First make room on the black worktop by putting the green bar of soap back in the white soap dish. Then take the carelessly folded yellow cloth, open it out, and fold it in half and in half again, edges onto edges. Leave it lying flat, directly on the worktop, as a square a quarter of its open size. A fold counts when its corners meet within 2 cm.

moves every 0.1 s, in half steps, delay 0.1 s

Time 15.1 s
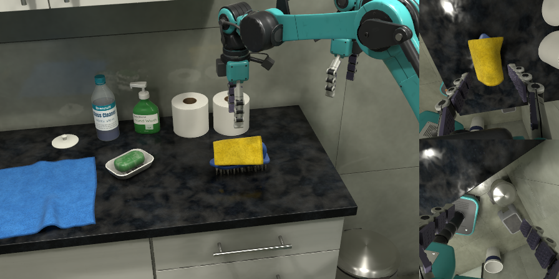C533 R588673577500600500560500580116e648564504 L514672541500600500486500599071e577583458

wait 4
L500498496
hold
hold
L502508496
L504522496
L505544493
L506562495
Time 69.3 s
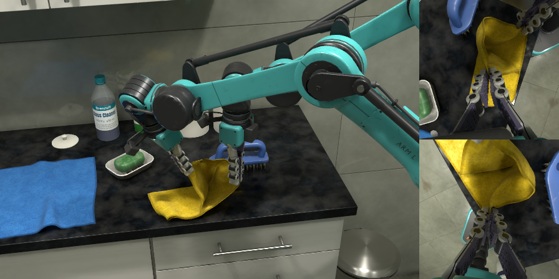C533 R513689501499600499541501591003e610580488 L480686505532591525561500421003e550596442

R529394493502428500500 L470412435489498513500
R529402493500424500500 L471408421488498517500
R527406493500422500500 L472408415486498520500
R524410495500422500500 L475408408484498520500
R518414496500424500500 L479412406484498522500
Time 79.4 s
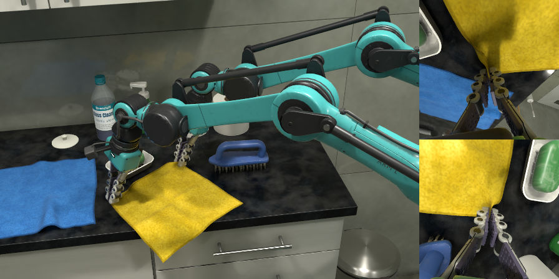C533 R476708543470596501436479574003e591615508 L435708505471596503560521423003e543618451

R497498506504500504500 L497496506502500504500
R491496511507500505537 L491496513507500505537
R491492513 L489490513
R493486511505500506500 L493486511504500504500
R497484506 L493484511505500506500
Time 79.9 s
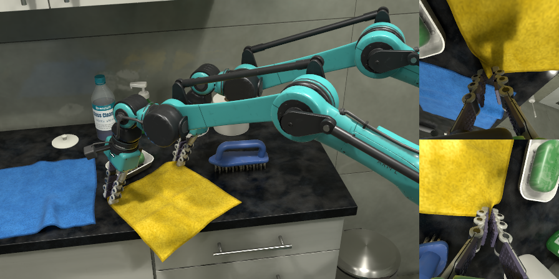C533 R475708545469595503436476573017e591615508 L434708507469595505560524423036e542618451

R499486506502502504500 L491486513507502507500
R497482508504502504500 L486482520509502509500
R495474509505502506500 L481474524513502511500
R495448507507500505500 L482448522514502513500
R498422504505500506500 L490422515511502511500
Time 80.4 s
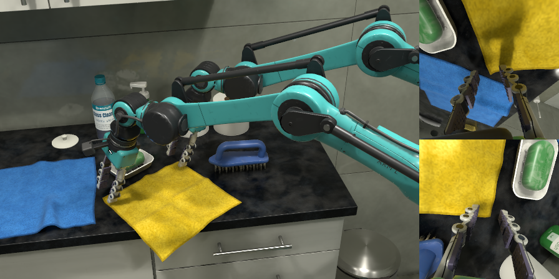C533 R473705546466594506437473573040e591613507 L431705510465593510558531424041e543617451

R502412502504500504500 L499412506509502509500
R504418502 L502418502507500507500
R504446502502500502500 L502444500
R502470502
hold
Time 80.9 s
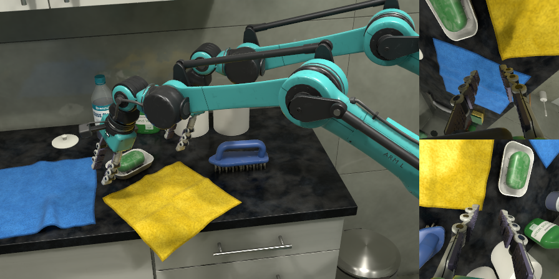C533 R473692546465593508438470572040e594607506 L430692511460590515556537426041e545609449

R502494500
hold
hold
hold
hold
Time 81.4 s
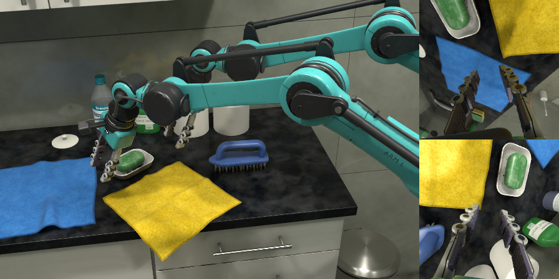C533 R473691546464593508438470572040e594606506 L429691511460590516556538426041e546608449

R504496502
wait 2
R504496500504492500500 L522498499504492498500
R506500499508482497500 L544498497509482495497
R506502499515464492500 L580502495519462488500
R508504501523446489497 L614504491526446483496
R508506501528432485500 L642506490532432478500
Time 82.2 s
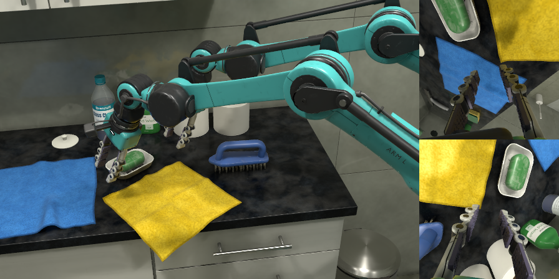C533 R474692547465593509430468564040e594607506 L436692511461590516565540435036e550600448

R508510501532424484495 L658508490534424476500
R508510501532420482500 L666510489535420474500
R508512501532418480500 L670510489535416472497
R508510501532416480500 L670510489535416472500
R508510501532416480500 L670510487533416470500
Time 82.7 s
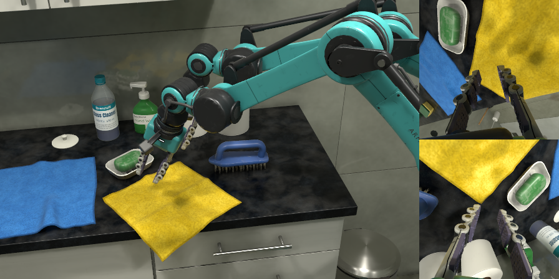C533 R475694547471595512406469514035e592610505 L466694509465592519592538486034e564583445

R510510501530414478500 L670512487531416470500
R510510501530416478500 L670512487531416470500
R508510501528418477500 L666510489529418471500
R508508501524424479500 L656510490527422471500
R506506501520438482500 L628506491521436475500
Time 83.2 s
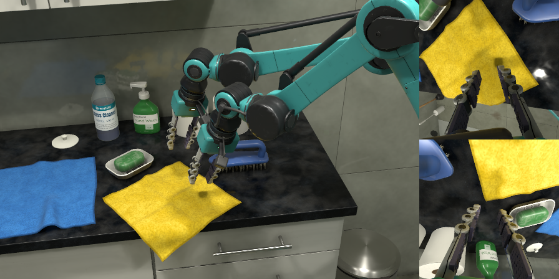C533 R476697547476596517411486456035e591613504 L498697507471593522588518543034e577573442

R506504499515454486500 L596504493516452480500
R504502500509472493500 L558502497511470487500
L530500499
hold
R502496500500498500500
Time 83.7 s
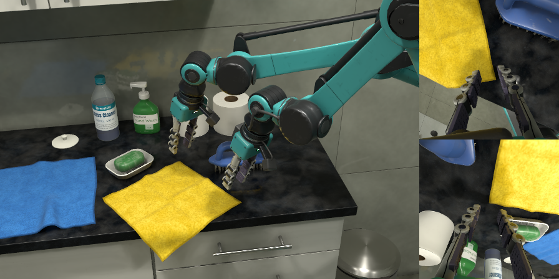C533 R476698547479596519425496434035e590614504 L513698506474594523574504567034e582571441

hold
hold
R502512496 L500510500
R501528494 L496528500
R499550490 L494550501
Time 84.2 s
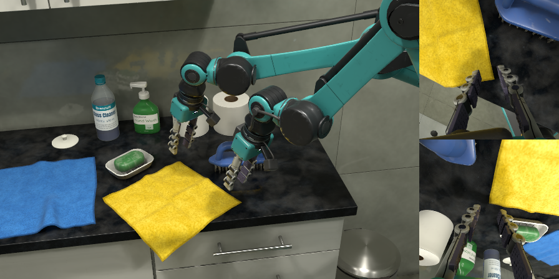C533 R476699547479596518426496433035e590615504 L513699506475594523574504567034e581571441

R499562490 L492562501
R499558492500500498500 L496558500
R502544496 L498544500
R504524498 L502524500
hold
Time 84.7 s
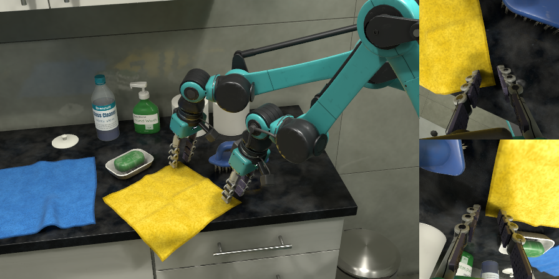C533 R476710546479596518426497433035e588620504 L511710506475594523574504567034e575577447

hold
R502502500 L502502500500502500500
hold
R502502500500500500497
hold
hold
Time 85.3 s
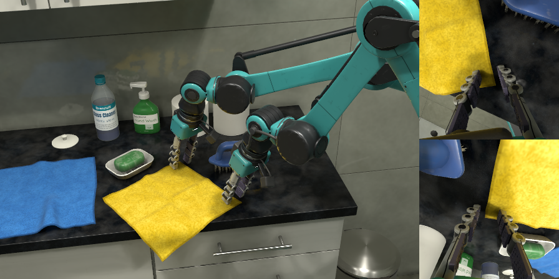C533 R476710545479596518425496433033e588620504 L511710506474594524575504566034e575577447

R500502500500500500490 L500502500500500500488
R498502498 L498502496
R493502495500500500488 L493502493498500500477
R491502491 L489504489
R489502489500500500494 L487504489500500500479
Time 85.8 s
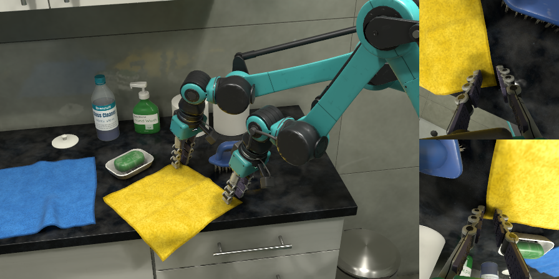C533 R475710545479596518426496433010e587621504 L511710506474594523575504566011e574578447

R489502491500500500495 L487504491
R489502491 L489504491
hold
hold
hold
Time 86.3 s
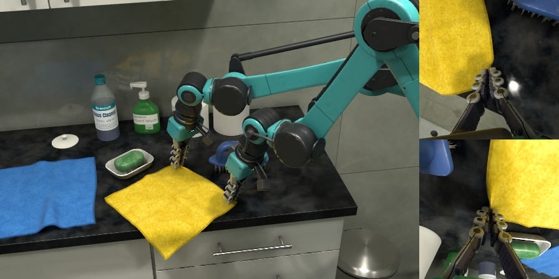C533 R473710543479596518425496433003e586624503 L509710504474594524575504567002e573578446

hold
R500488498 L498490498
R500472498500498504500 L498472498
R500440498499498508500 L500440498502500500500
R504406498499498512500 L502408498
R508380499500498514500 L506382497506500501500
